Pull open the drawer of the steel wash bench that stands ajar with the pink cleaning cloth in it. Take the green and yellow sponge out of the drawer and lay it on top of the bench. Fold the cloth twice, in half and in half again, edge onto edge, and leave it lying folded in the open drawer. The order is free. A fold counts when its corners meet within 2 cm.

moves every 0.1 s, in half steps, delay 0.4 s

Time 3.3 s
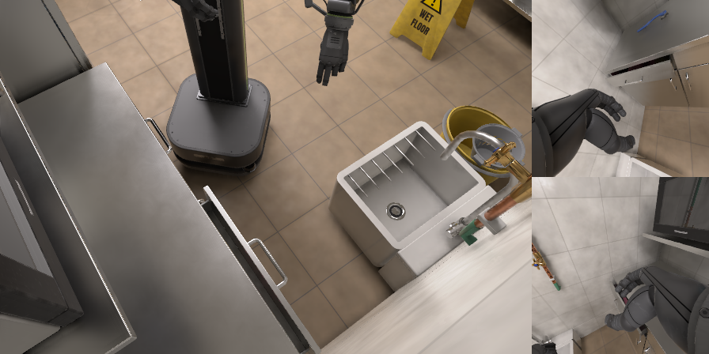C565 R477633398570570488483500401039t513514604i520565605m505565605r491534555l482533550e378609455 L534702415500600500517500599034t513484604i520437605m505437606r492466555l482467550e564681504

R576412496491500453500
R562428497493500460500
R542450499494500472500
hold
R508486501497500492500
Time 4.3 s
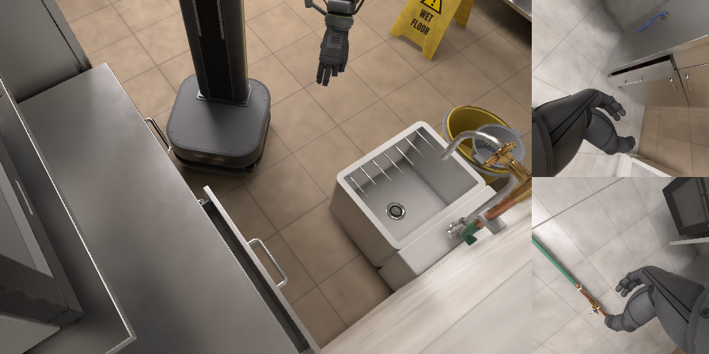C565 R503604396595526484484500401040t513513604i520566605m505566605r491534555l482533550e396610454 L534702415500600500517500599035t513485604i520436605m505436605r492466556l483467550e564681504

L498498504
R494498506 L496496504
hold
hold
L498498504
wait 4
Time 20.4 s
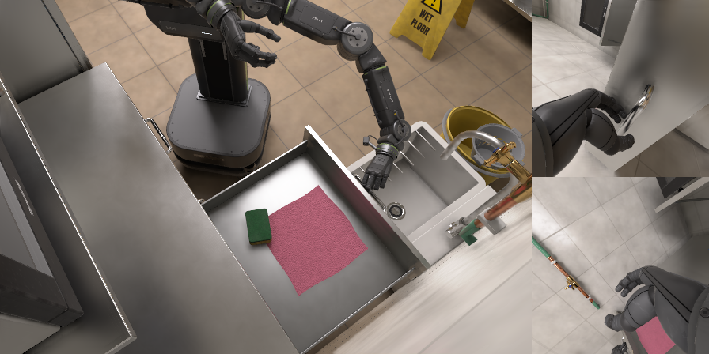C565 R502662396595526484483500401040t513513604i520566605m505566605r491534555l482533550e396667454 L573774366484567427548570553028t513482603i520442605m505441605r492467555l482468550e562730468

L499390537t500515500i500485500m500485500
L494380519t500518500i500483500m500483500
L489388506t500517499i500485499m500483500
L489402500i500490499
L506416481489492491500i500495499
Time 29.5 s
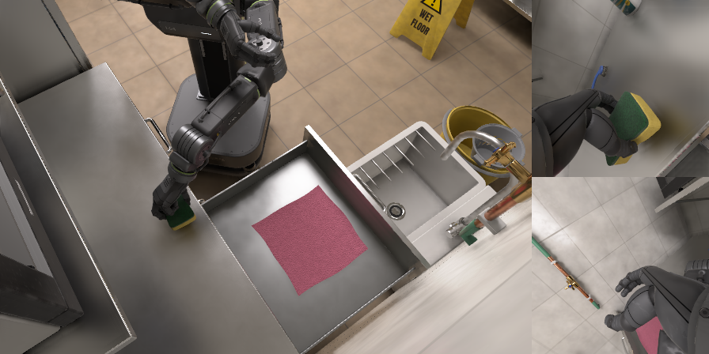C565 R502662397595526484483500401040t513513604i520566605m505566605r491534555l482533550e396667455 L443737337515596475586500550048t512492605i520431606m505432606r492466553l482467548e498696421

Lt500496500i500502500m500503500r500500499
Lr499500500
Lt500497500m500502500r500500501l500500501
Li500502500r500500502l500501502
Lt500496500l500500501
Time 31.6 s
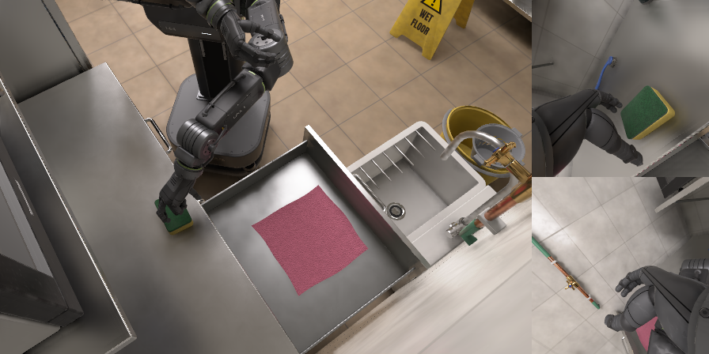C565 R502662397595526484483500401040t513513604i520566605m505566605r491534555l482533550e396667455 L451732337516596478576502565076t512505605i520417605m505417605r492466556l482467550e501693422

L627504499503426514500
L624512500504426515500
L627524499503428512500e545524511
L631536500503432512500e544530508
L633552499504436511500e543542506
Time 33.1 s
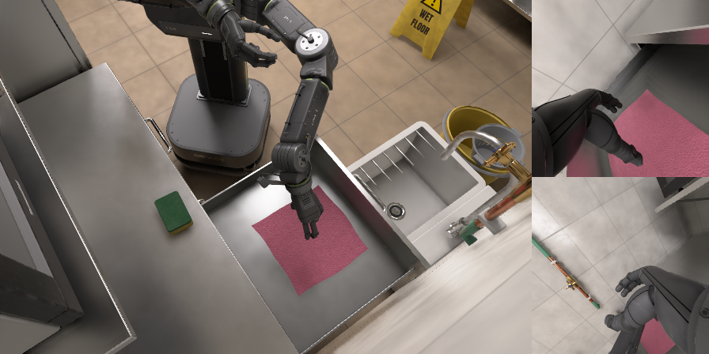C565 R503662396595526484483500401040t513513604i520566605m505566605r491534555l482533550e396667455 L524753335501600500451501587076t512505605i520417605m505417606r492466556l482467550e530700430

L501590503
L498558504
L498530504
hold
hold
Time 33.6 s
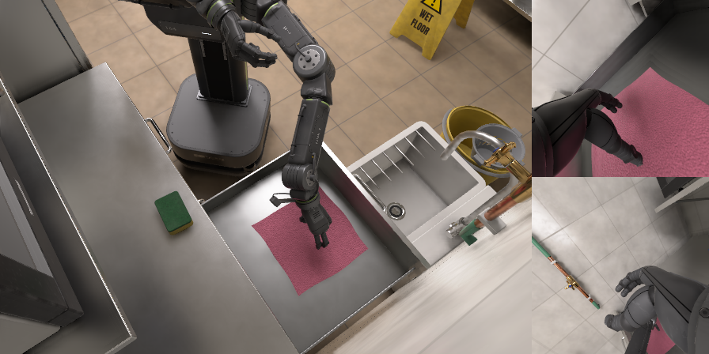C565 R503662396595526484483500401040t513513604i520566605m505566605r491534555l482533550e396667455 L531776335500600500444500583076t512505605i520417605m505417606r492466556l482467550e529712428

hold
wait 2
L498500504
hold
L498502504
L499502502
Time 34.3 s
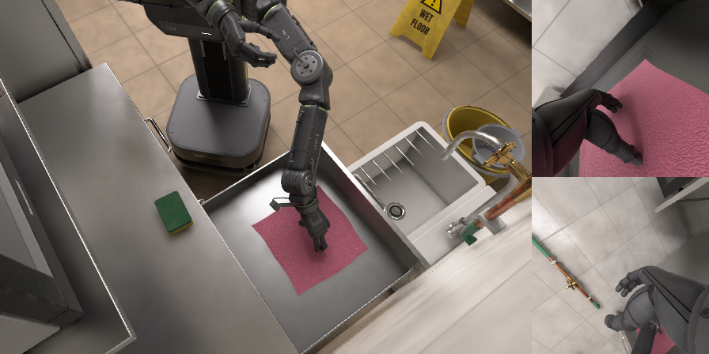C565 R502662396595526484483500401040t513513604i520566605m505566605r491534555l482533550e396667455 L531782335500600500444500583076t512505605i520417605m505417606r492466556l482467550e528716427

L499502502
L496502505500504500500
L492504509500514500500
L485504513500526500500
L482504516500538500500
L479502519500546500500m501501500
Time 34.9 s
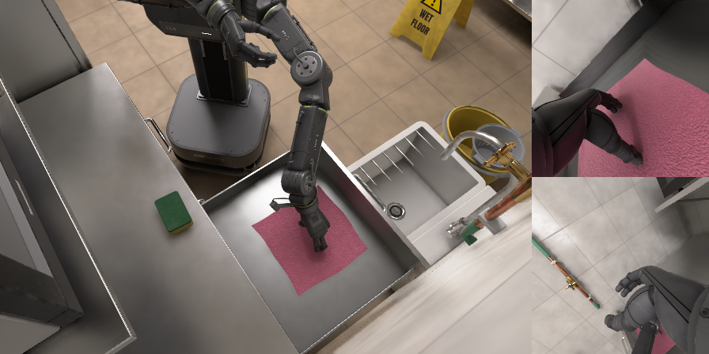C565 R502662396595526484483500401040t513513604i520566605m505566605r491534555l482533550e396667455 L531782335500600500444500583076t512505605i520417605m505417606r492466556l482467550e528716427

L478502521502552501500
L477502523502554501500
L477502523502554501500
L475502522500552500500
L475502522500552500500t501499499m500502500
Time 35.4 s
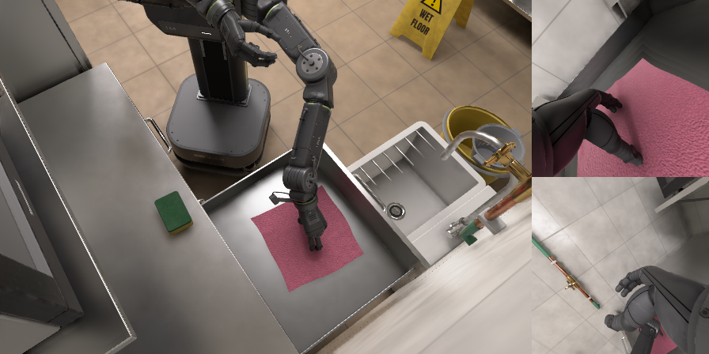C565 R502662397595526484483500401040t513513604i520566605m505566605r491534555l482533550e396667454 L528783337500600499459501591076t512505605i520417605m505415605r492466556l482467550e532716430

L477502523502552501500
L477502523502552501500
L480502522501548503500m501502501
L481502518501542503500t500501500
L485502513502530501500
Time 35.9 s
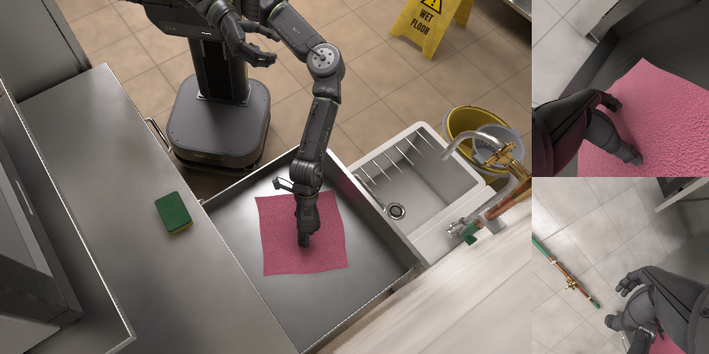C565 R502662397595526484483500401040t513513604i520566605m505566605r491534555l482533550e396667454 L524783340501600499493501600076t512505605i520417605m505416605r492466556l482467550e538717434

L492502509
Lt500500501m500502501
hold
hold
hold
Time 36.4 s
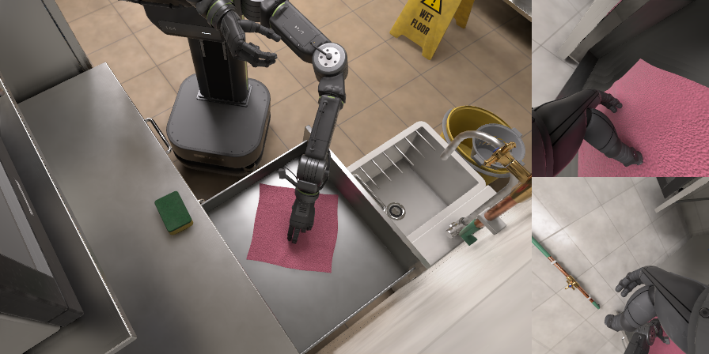C565 R502662397595526484483500401040t513513604i520566605m505566605r491534555l482533550e396667454 L520783344500600499523501597076t513505604i520417605m506416605r492466556l482467550e541719437

hold
R494522489500500504500t500498500i500502500m500502500 L498490504
R491546474502500510500 L498478504t500498500i500504501m500504501
R486578457504500517500t500498500 L497474503500500500500t500492500i500509500m500509500
R480598446504500521500 L494478504t500489500i500512500m500511500
R478610440505500524500e500558459 L491484505t500490500i500510500m500511500
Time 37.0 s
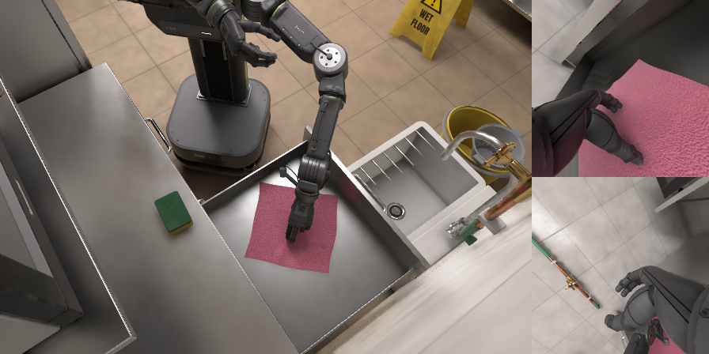C565 R502662397595526484483500401040t513513604i520566605m505566605r491534555l482533550e396667454 L520783344500600499527501596076t513505605i520417605m505416605r492466556l482467550e542719437

R478618436504500526500e503566458 L491488505t500490500i500511500m500512500
R478622436504500526500e507576455 L489490504500498500500t500490500i500505500m500505500
R478622436503500528500e509578458 L487490505i500505500m500505500
R476624439503502528500e512578462 L487490505t500499499m500503499
R477624442504502526500e516584463 L486488507500498500500t500495499i499506499m500506498r500500498l501500498
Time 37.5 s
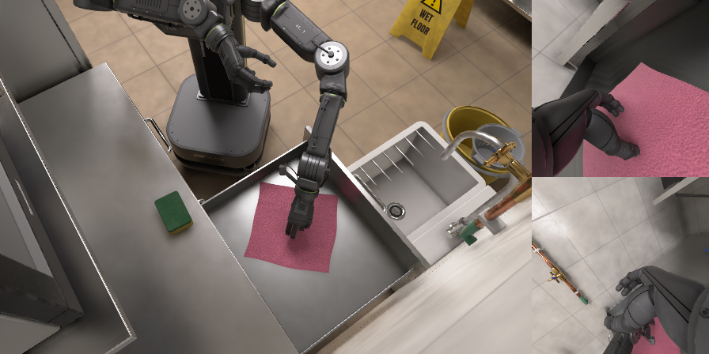C565 R500676388592536485484500401044t513511604i520568605m505568605r491534555l482533550e396672450 L519780344500600500527500596054t513495605i520428605m505428606r492466556l482467550e542718437

R476628446504502521500e514582467 L484488506t499500500i500501500m500501500r499500500l500501500
R477628448504502517500e508592471 L482488505500498500500t500495500i500502500m500502500r500500499
R475630452502502512500e505594474 L482488505500498500500t500501500i500498500m500498501r500500501
R474632454e503594477 L480488506500496500500i500499500
R473634458e500602480 L479488508
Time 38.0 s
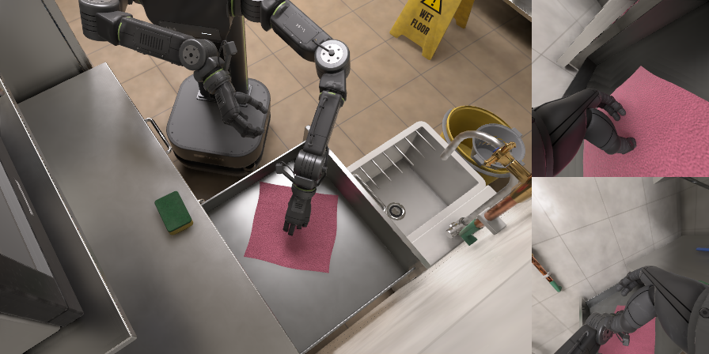C565 R496700375584552486484500401044t513511604i520568605m505568605r491534555l482533550e397687442 L517778345500600500526500597036t513486604i520437605m505437605r492467555l482467550e543717438

R474636460499502502500e501600487 L477488507500496500500
R474636465 L473490508500496500500
R473636467e507594499 L470492509
R475634467499502502500e515594505 L467496512502496501500
R474630469e520588509 L464498513502494501500
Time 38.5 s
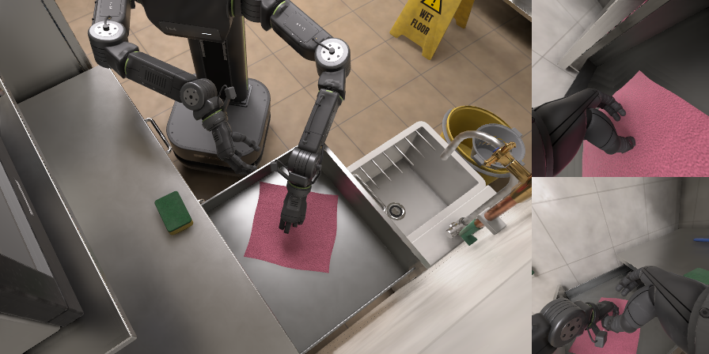C565 R491726365580559486483500401044t513511604i520568605m505568605r491534555l482533550e397704437 L514776345500600500524500597036t513485604i520437605m505437605r492467555l482468550e543715438

R478612475501502503500e526572511 L460504511500494500500
R482588481 L458508510500494500500
R488554488 L460510511500494500500
L469508511
L479506508
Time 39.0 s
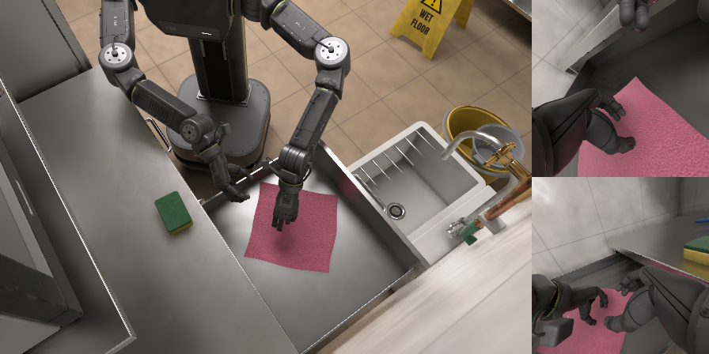C565 R487753358579560486482500402044t513511604i520568605m505568605r491534555l482533550e398723436 L509775347500600500521500598036t513486604i520437605m505437605r492467555l482468550e542714437

hold
hold
hold
hold
hold
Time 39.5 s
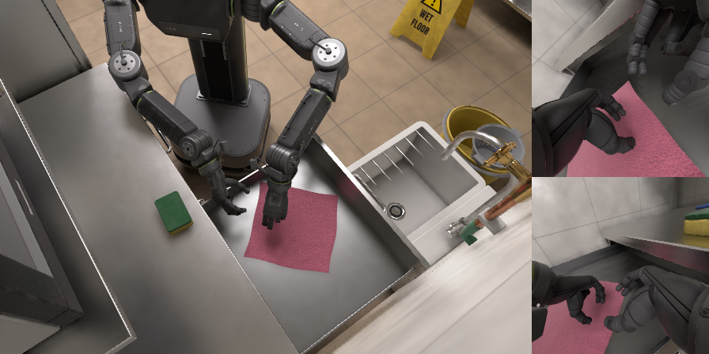C565 R484765355579560486482500402044t513511604i520568605m505568605r491534555l482533550e401729438 L502777348500600500517500598036t513486604i520437605m505437605r492467555l482468550e541714436

hold
hold
R498496506
hold
hold
R498498504
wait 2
L499514502500498500500
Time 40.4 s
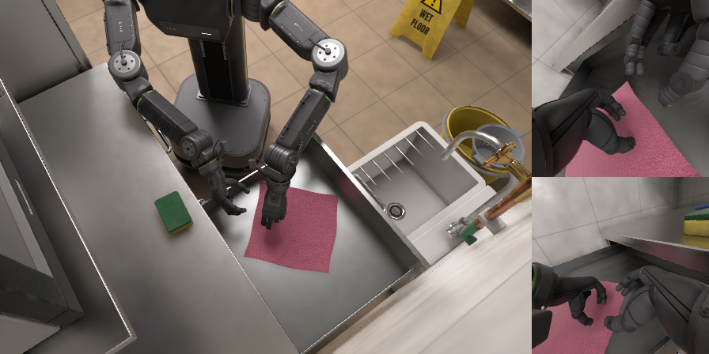C565 R484764355578560485482500402044t513511604i520568605m505568605r491534555l482533550e401729437 L501777348500600500517500598036t513486604i520437605m505437605r492467555l482468550e540714436

L500530500e489508491
L500530500
L498520499
hold
hold
hold
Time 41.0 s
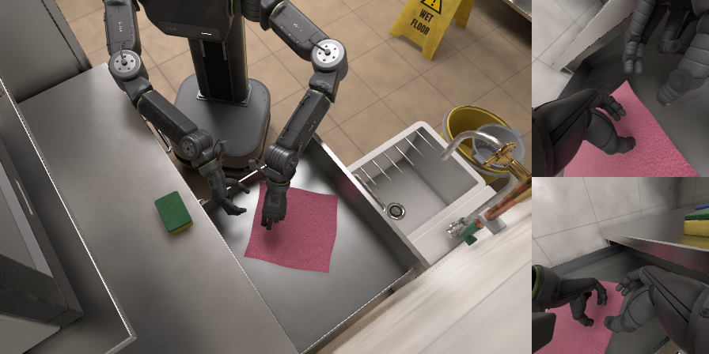C565 R484764355578560485482500402044t513511604i520568605m505568605r491534555l482533550e401729438 L502779348499600500517500599036t513486604i520437605m505437605r492467555l482468550e540715435

hold
L498500504499500497500
L500502504
L500504504
L498506504t500497500i500503500m500503500
Lt500495500i500505500m500505500
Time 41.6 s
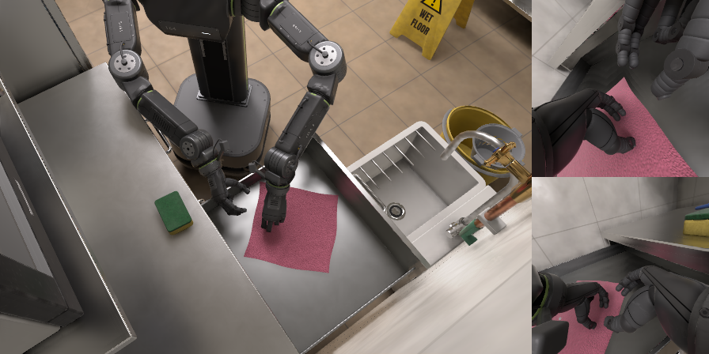C565 R484764355578560486482500402044t513511604i520568605m505568605r491534555l482533550e401729438 L502782348500600500517500599036t513486604i520437605m505437605r492467555l482468550e539715435

Lt500495500i500505500m500505500
Lt500496500i500505500m500505500
Lt500496500i500505500m500505500
Lt500496500i500505500m500505500
L499504502t500496500i500505500m500505500
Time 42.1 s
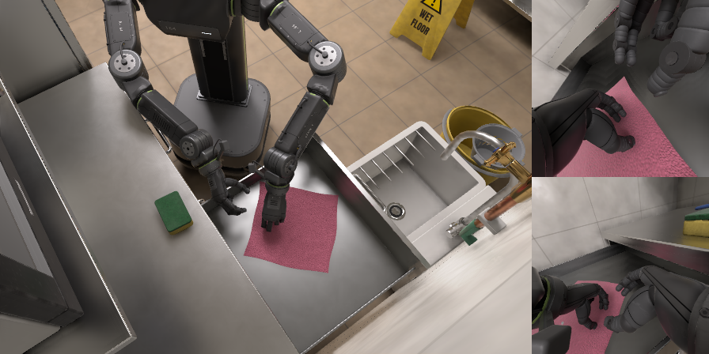C565 R484764355578560485482500402044t513511604i520568605m505568605r491534555l482533550e401729438 L502783348501600500516500599030t513483604i520440605m505440605r492467555l482468550e539715435

Lt500496500i500505500m500505500
Lt500496500i500505500m500505500
Lt500496500i500505500m500505500
Lt500495500i500504500m500505500
Lt500495500i500504500m500505500
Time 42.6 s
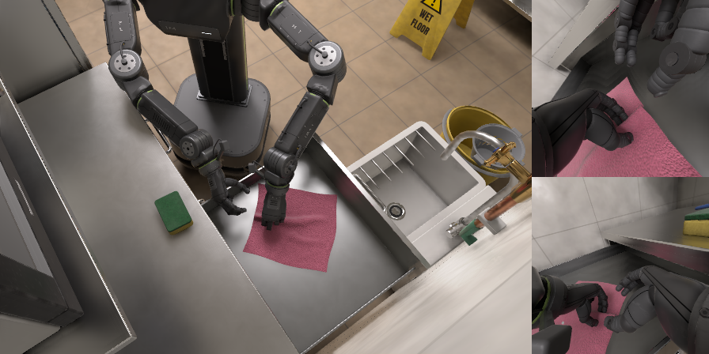C565 R484764355578560485482500402044t513511604i520568605m505568605r491534555l482533550e401729438 L501783348500600500516500599017t513478604i520447605m505447605r492467555l482468550e539715435

Lt500495500i500504500m500505500
Lt500495500i500504500m500505500
Lt500495500i500504500m500505500
Lt500495500i500504500m500505500
Lt500493500i500504499
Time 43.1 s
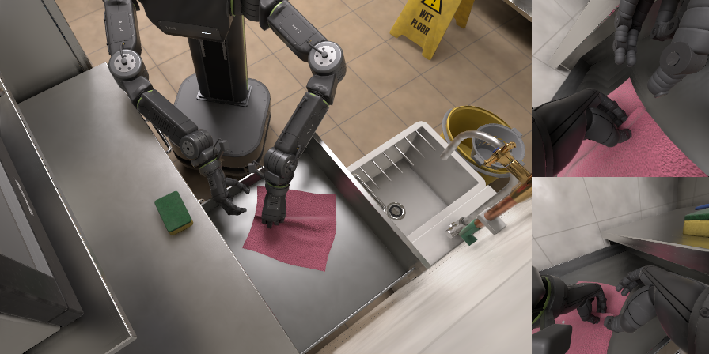C565 R484764355578560485482500402044t513511604i520568605m505568605r491534555l482533550e401729438 L501783348501600500516500599004t513472605i520455605m505455605r492467555l482468550e539715434

L500504504t500494498i499502499m500503499
L500504504t501486496i498505498m499506497r500499498l501499499
Lt502480493i497508497m498510495r500500497l501500498
Lt502479492
Lr500500498l501500498
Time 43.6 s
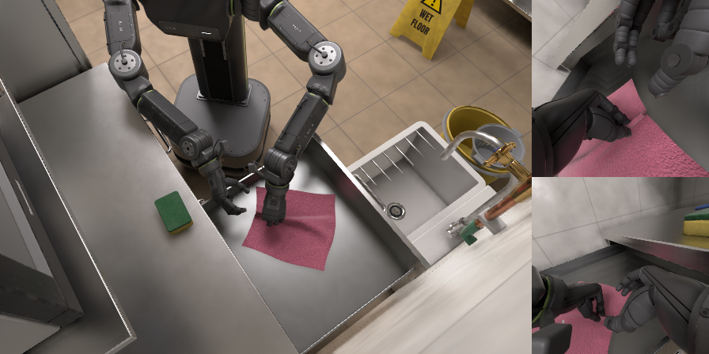C565 R484764355578560485482500402044t513511604i520568605m505568605r491534555l482533550e401729438 L501782348501600500517500599000t512470606i520460605m506459606r492467555l482468550e539715434

Lr500500498l501500498
Lr500500498
Lr500500498l500500498
Lr500500498l500500498
Lr500500498
L499500502r500500498l500499498
L497484503499500502500
L494466504499500506500r500499499
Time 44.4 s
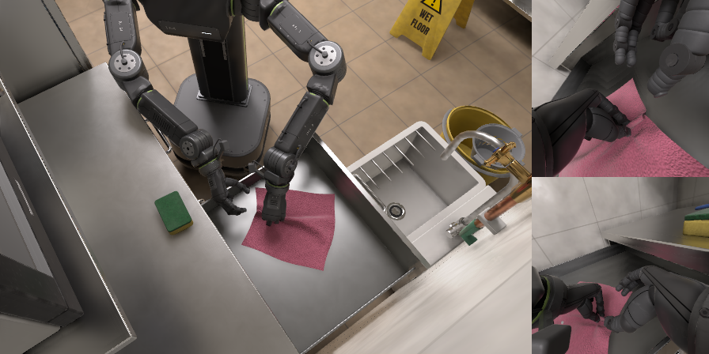C565 R484764355578560485482500402044t513511604i520568605m505568605r491534555l482533550e401729438 L501782348501600500516500599000t512469606i519460605m507460606r492467550l483467546e539715435

L491448507500500511500l500499499
L486438511503500514500r499499499
L481436514504500517500
L478438515504500521500r499499499l500499499
L474444515504500521500
L471450516504500521500r500499499
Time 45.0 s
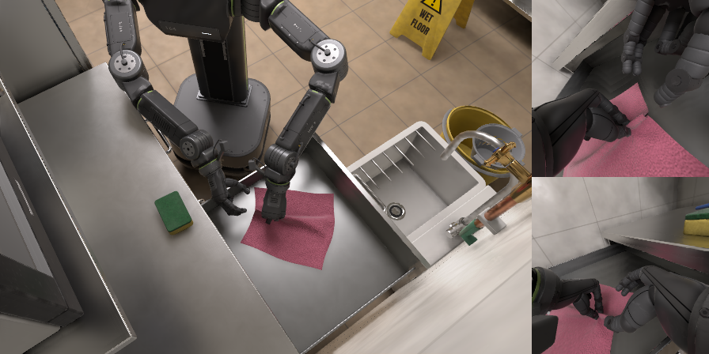C565 R484764354578560486482500402044t513511604i520568605m505568605r491534555l482533550e401729438 L501778349497600500516500599000t512469606i519460605m507460606r492466548l482466543e540714436

L469458515503500519500r500499499
L469466515504500517500
L477476512r500499500
hold
hold
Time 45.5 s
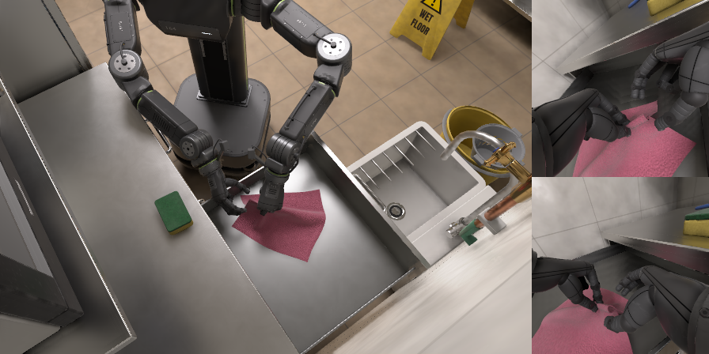C565 R484764355578560486482500402044t513511604i520568605m505568605r491534555l482533550e401729438 L496767351484599502516500599000t512469606i519460605m507460606r491465547l482465542e543712438

hold
hold
R499494506t500502500i500498500m500498500
Rt500505500
R499492506t500502500
Rt500505500i500495500m500495500
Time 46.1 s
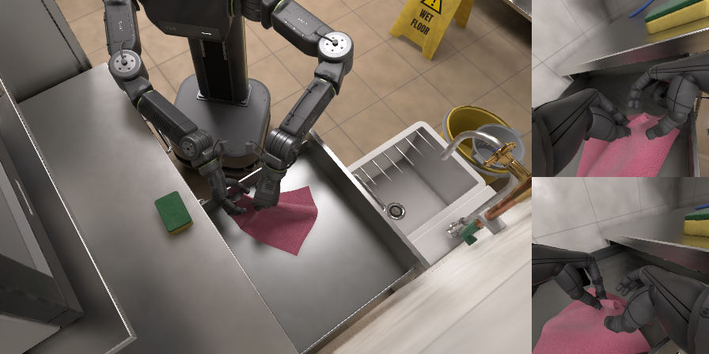C565 R484764355578560486482500402044t513511604i520568605m505568605r491534555l482533550e401729438 L492763353478597504516500599000t512469606i519460605m507460606r491464547l482465542e544711439

R498496506t500504500m500495500
Ri500495500m500495500
Rt500504500i500496500m500495500
Rt500504500i500496500m500495500
Ri500496500m500495500
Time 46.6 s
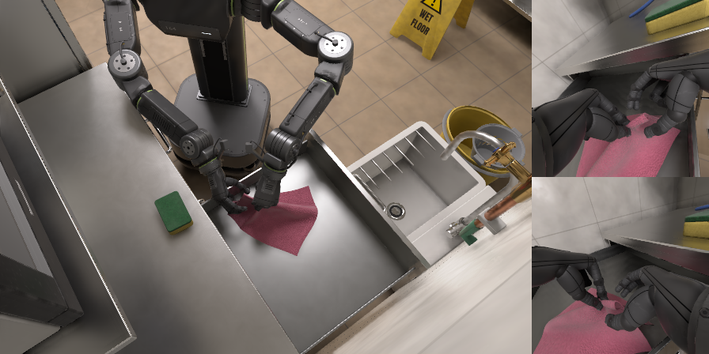C565 R485764355578560485482500402036t513515604i520564605m505564605r491534555l482533550e401729437 L493763353478597504516500599000t512469606i519460605m507460606r491464547l482465542e544711439

Rt500504500i500496500m500495500
Rt500504500i500496500m500495500
Rt500504500i500496500m500495500
Rt500504500i500496500m500495500
Rt500504500i500496500m500495500
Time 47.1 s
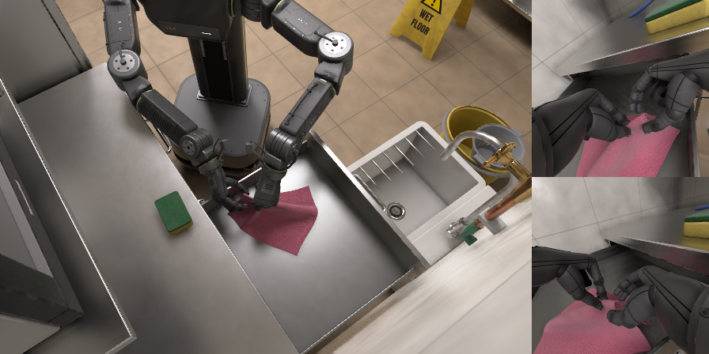C565 R485764355578560485482500402023t513521604i520557605m505556605r491534555l482533550e401729437 L493763353478597504516500599000t512469606i519460605m507460606r491464547l482465542e544711439

Rt500504500i500495500m500495500
Rt500504500i500495500m500495500
Rt500504500i500495500m500495500
Rt500505500i500495500m500495500
Rt500505500i500495500m500495500
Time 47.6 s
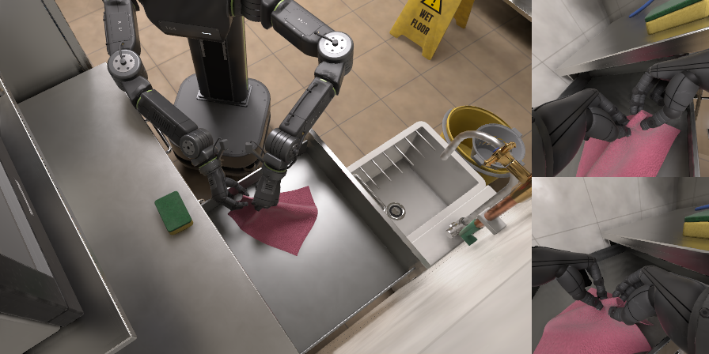C565 R485764355578560485482500402011t513527604i520551605m505549605r491534555l482533550e401729437 L493763353478597504516500599000t512469606i519460605m507460606r491464547l482465542e544711439

Rt500505500i500495500m500494500
Rt500506500i500494499
Rt500508499i500494498
Rt500509497i499496498m499494497
Rt501515495i498494498m499491495r500500498l501500499
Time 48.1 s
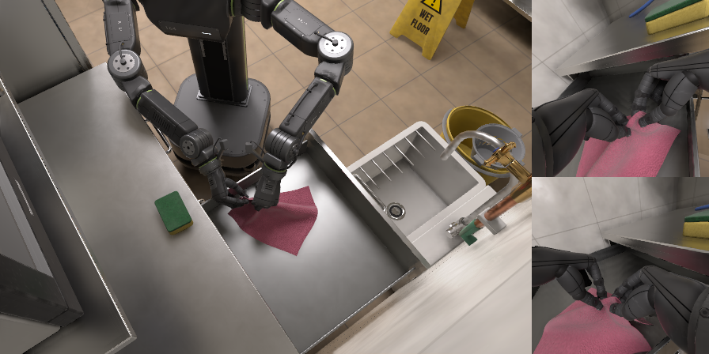C565 R485764355578560485482500402000t513531605i520545606m505542606r491534555l482533550e401729437 L493763353478597504516500599000t512469606i519460605m507460606r491464547l482465542e544711439

Rt501521492i496492497m498489493l501500498
Rr500500498
Rt501521492i497492497r500500498l501500498
Ri498492496r500500498l500500498
Rr500500498
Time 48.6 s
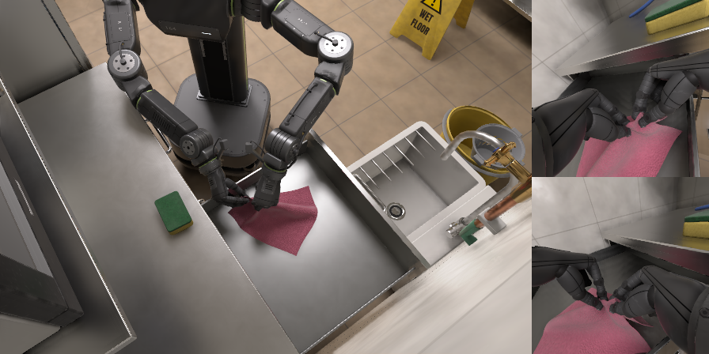C565 R485764355578560486482500402000t513531606i521541605m506541607r491534554l482533549e401729437 L493763353478597504516500599000t512469606i519460605m507460606r491464547l482465542e544711439

Rr500500498l500500498
Ri497492497r500500498
Rr500500498l500501498
Rr500500498
Rr500501498l500501498 Lt501486495i500502499m498503497r500500501l500500501
Lt501499498i501492501m499492499r500501503l501501503
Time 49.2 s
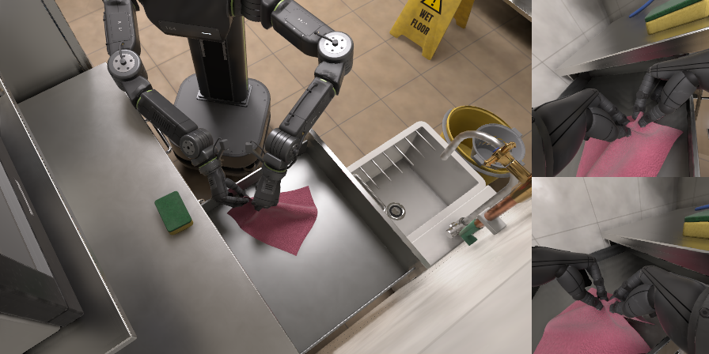C565 R485764355578560485482500402000t513532606i520541605m507542607r492534551l482533546e401729437 L493763353478597504516500599000t512469606i519460605m507460606r491464547l482465542e544711439

Rr500501499l500501499 Lt500508499i501486501m500486500r500502507l501502506
Rr500501499 Lt500511499i500484500m500485499r500501504l500501504
hold
Rr500501499 Lt500505500i499495500m499495500r500500502l500500501
Lt500501500i500499500
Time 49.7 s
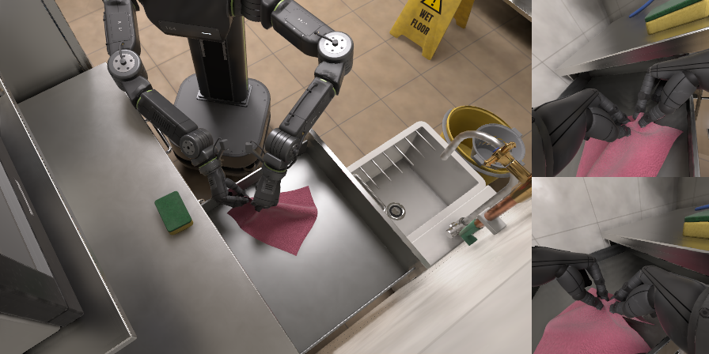C565 R485764355578560485482500402000t513532606i519541605m507541607r492534548l482534543e401729437 L493763353478597504516500599000t512468605i520458605m506458606r492464548l482465543e544711439

L501496503t500502500i500498500m500498500l500500501
L516480498499502493500t500506500i500493500m500493500r500500502l500500501
L537466496497502486500l500500501
L566466494494502478500e509482510
L593480492493500471500r500501500e513488515
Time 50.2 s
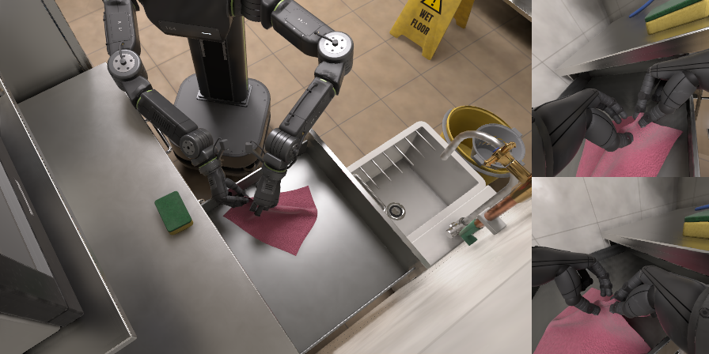C565 R485764355578560485482500402000t513532606i519541605m507541607r492536547l482535543e401729437 L493763353478597504516500599023t512479604i520443605m505443605r492466554l482466548e544711439

L612504492493500466500t500501500e515494515
L620524491494500465500
L612542492493500466500
L599552493493498471500
L579558495493500477500
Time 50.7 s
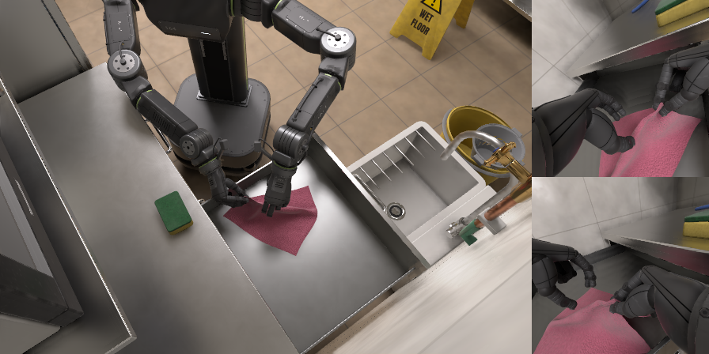C565 R485764355578560486482500402000t513532606i519541605m507542607r492536547l482535543e401729437 L504759351490599501517501599035t512484604i520436606m505436605r492466555l482466549e545709441

L561554496493498482500
L538540499495500487500
hold
hold
hold
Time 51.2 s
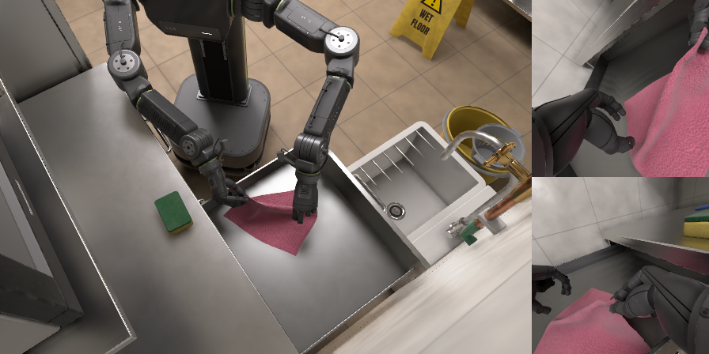C565 R485764355578560485482500402000t513532606i519541605m507542607r492536547l482535543e401729437 L524768349509600497517501599036t512485604i520436606m505436605r492467555l482466549e548711443

hold
L498504504500508500500t500503500i500498500m500498500
L498510504500516500500t500504500i500496500m500496500
L498518504498524499500t500504500
L498524506497528501500
L498526506499524502500
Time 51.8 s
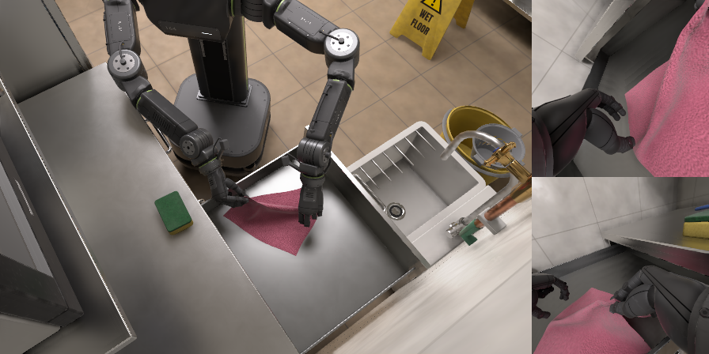C565 R484764355578560485482500402000t513532606i519541605m507542607r492536547l482535543e401729437 L528772349513599495517502599036t512485604i520436606m505436605r492467555l482466549e549713444

L500528504500518500500
L500530504500510500500
L498532504
L498524504
hold
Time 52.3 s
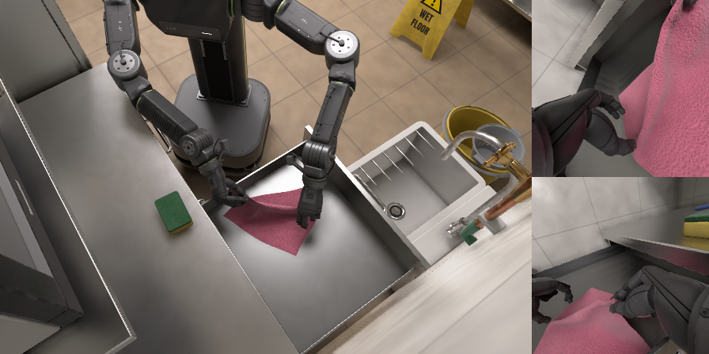C565 R485764355578560486482500402000t513532606i519541605m507542607r492536547l482535543e401729437 L528776349512599493531503595044t512489604i520432606m505432605r492467555l482466549e549715444

hold
hold
hold
hold
L497502501
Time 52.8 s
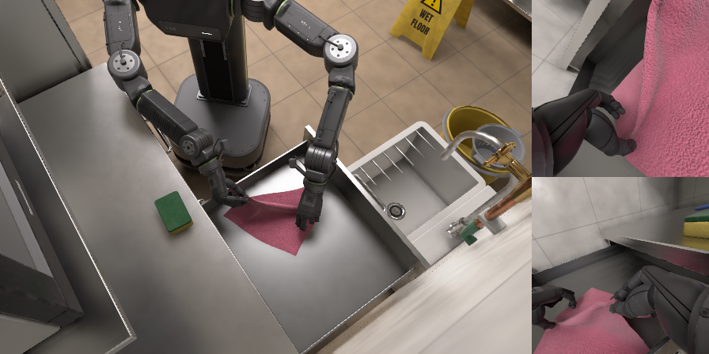C565 R485764355578560485482500402000t513532606i519541605m507542607r492536547l482535543e401729437 L528782349512599493535503594044t512489604i520432606m505432605r492467555l482466549e549718444

L497504501500502500500
L497506501
L499504502t500496500i500503500m500503500l501501501
L499504502t500494500i500505500m500505500
L499506502i500505500m500505500
Lt501495500i500505500m500505500
L500504504t501496500i500505500m500505500
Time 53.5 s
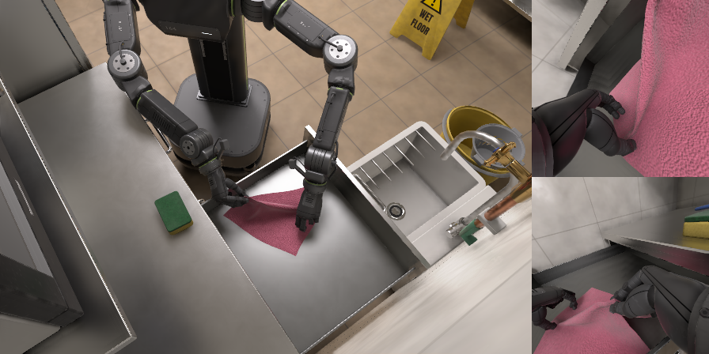C565 R484764355578560485482500402000t513532606i519541605m507542607r492536547l482535543e401729437 L528783349512599493535503593044t512489604i520432606m505432605r492467555l482466549e548718443

Li500506500m500505500
Lt501496500i500506500m500505500
Lt501496500i500506500m500505500
Li500506500m500505500
Lt500496500i500506500m500505500
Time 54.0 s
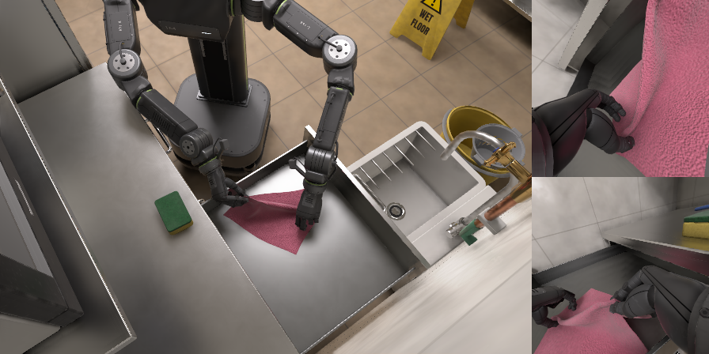C565 R484764355578560485482500402000t513532606i519541605m507542607r492536547l482535543e401729437 L528783349512599492536503593032t512484604i520437606m505439605r492467555l482467550e548718443

Lt500496500i500506500m500505500
Lt500496500i500506500m500505500
Lt500496500i500505500m500505500
Lt500496500i501505500m500505500
Lt500495500i501505500m500505500
